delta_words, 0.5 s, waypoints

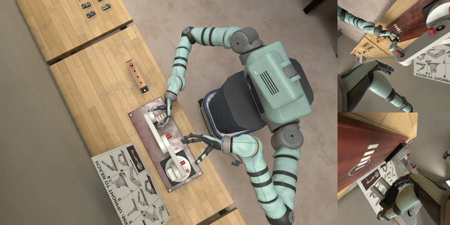R -68 1144 138, -88 0 -48, 48 -2 -88, 70, tips 13 -2 105, 18 81 106, 3 81 106. L 82 880 -14, -88 0 -47, 40 -53 -74, 81, tips 13 11 103, 18 -89 104, 3 -90 105. Base. Camera 2055, 0 99 14, 100 0 0

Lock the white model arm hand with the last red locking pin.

R right 12 up 2 away 6 open 1t500500500i500500500m500501500 L near 1 tipaway 0t500500500i500501500m500500500 B500501500
